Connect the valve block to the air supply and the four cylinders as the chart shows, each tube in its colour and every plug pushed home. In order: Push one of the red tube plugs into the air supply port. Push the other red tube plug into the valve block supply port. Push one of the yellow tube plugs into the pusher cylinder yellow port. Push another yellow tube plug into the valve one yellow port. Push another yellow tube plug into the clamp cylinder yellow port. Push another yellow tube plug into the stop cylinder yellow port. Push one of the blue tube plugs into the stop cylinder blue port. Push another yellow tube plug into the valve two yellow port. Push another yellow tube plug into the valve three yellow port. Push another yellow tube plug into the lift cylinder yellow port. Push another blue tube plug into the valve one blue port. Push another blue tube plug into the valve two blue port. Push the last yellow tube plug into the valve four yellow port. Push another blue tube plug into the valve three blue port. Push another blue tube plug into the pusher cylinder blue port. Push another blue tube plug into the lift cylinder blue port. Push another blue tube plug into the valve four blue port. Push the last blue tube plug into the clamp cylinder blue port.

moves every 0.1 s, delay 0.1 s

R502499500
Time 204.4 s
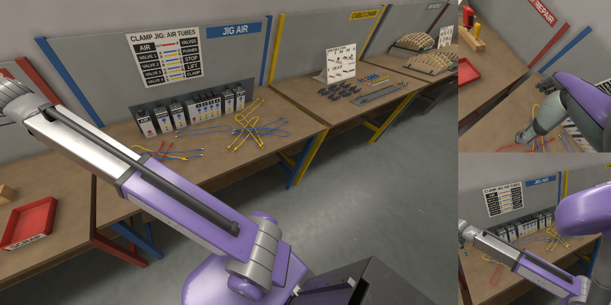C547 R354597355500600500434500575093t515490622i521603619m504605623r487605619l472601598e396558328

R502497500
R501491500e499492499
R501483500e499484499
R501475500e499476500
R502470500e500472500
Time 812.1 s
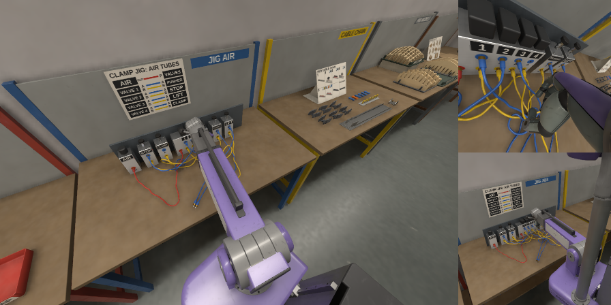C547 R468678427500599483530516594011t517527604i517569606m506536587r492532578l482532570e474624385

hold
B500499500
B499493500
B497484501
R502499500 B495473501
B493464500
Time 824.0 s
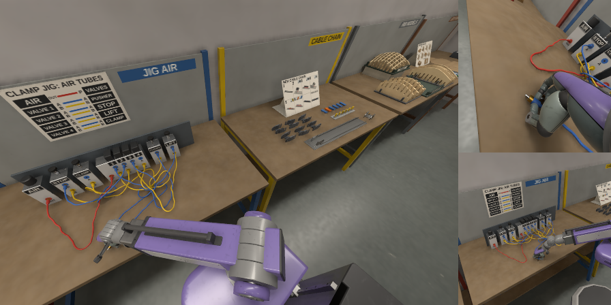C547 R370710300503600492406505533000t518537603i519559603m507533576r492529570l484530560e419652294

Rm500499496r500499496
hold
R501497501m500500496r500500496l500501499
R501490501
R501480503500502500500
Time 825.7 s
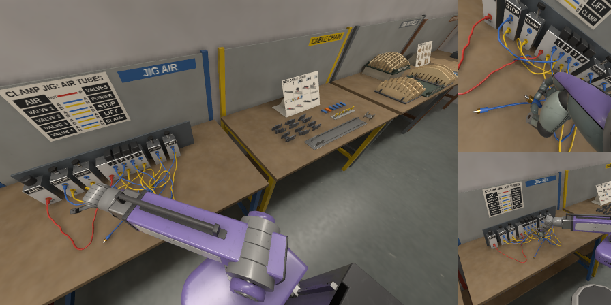C547 R377678330495597477464520591000t517536604i520558603m507532569r492529564l483531556e418623309

R510501535496528500500
R510501535496528500500t502512493i502487492
R511501535496528501500t503514491i503486490
R510501534496528501500t503515491i503485490
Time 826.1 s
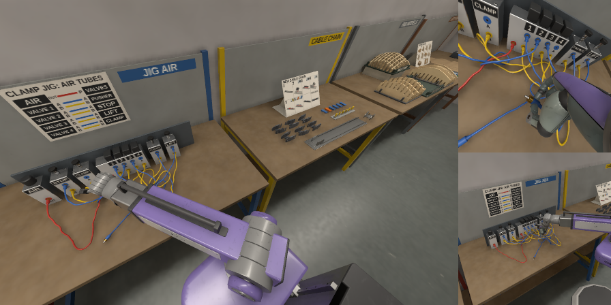C547 R381678343485596474498526597000t517536604i520558603m507532569r492529564l483531556e415623319

R510501534496528502500
R509501534496528502500
R509502534496528503500
R509502534497528503500
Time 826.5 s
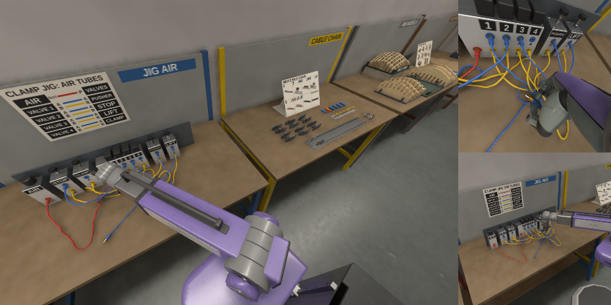C547 R383679355473593477532532589000t518536604i519558603m507532569r492529564l483531556e414623329

R509503534497528503500
R509504535497528503500
R507506536498528504500
R502508540499527503500
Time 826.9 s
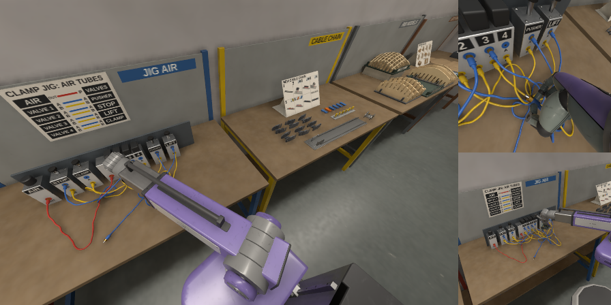C547 R386681369462591485560537571000t518536604i519558603m507532569r492529564l483531556e412624341

R496511544499525503500
R490513544500521502500
R488513538500516501500
R489510528500511500500
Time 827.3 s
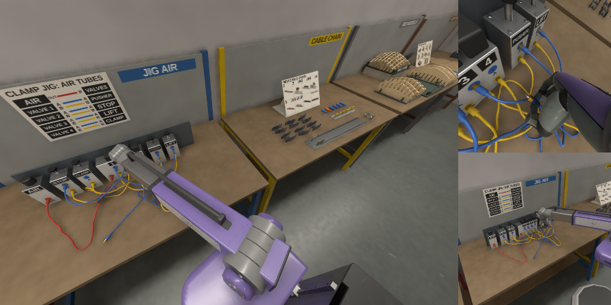C547 R382686385456590496576540551000t518536604i519558603m507532569r492529564l483531556e405628355

R493507521500508500500
R497504512501504500500
hold
R501499501t500510494i502489494
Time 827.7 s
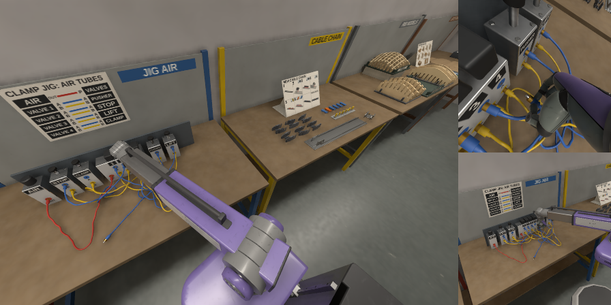C547 R380688391457590499580539545000t518536604i519558603m507532569r492529564l483531556e401631360

Rt500506496i501493496
hold
hold
hold
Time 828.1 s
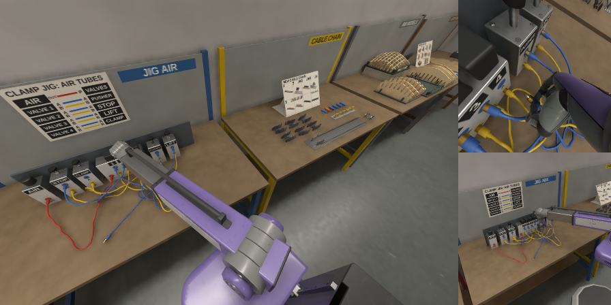C547 R380688391456590499580539545000t518536604i519559604m507532569r492529564l483531556e402631360

hold
R502498499
hold
hold
hold
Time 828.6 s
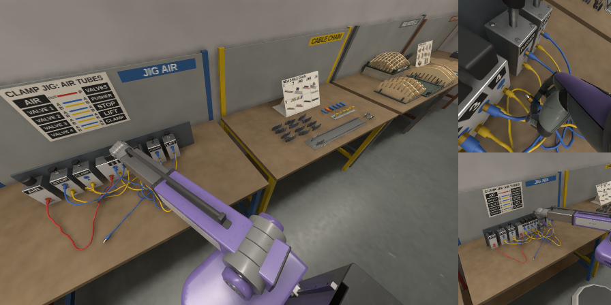C547 R380688390456590499580539545000t518536604i519559604m507532569r492529564l483531556e402630360

R499498504496498498500
R497496508492496496500
R494495512490495494500
R493496514490495494500
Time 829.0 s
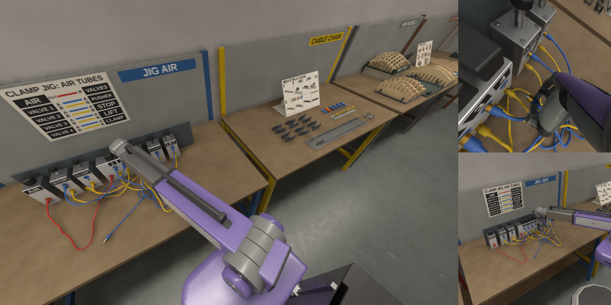C547 R379687392461591491580539545000t518536604i519559604m507532569r492529564l483531556e398629366

R493496515490495494500
R493496516490495495500
R494497513492496496500
R495498511495497498500
